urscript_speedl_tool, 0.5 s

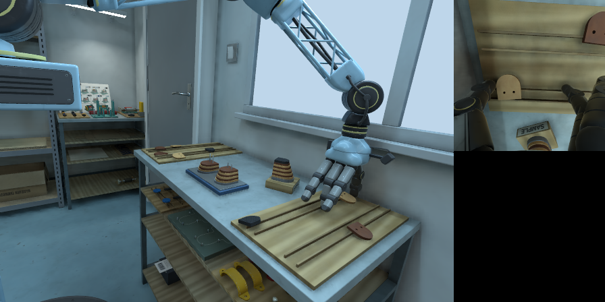R 346 275 623, 0 100 0, -81 0 -59, 134, tips 0 -80 176, 30 125 157, 0 77 178, -30 125 157. Base. Camera 307, 2 25 97, 100 -7 0

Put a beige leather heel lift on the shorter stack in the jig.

speedl(in_tool([0.000, 0.000, 0.000, 0.00, 0.00, 0.00]), a=5)
rq_move(85)
set_thumb([0.000, 0.020, 0.000])
set_index([0.000, 0.000, 0.000])
set_middle([0.000, -0.035, 0.000])
set_ring([0.000, 0.000, 0.000])
set_base([0.000, 0.000, 0.000])
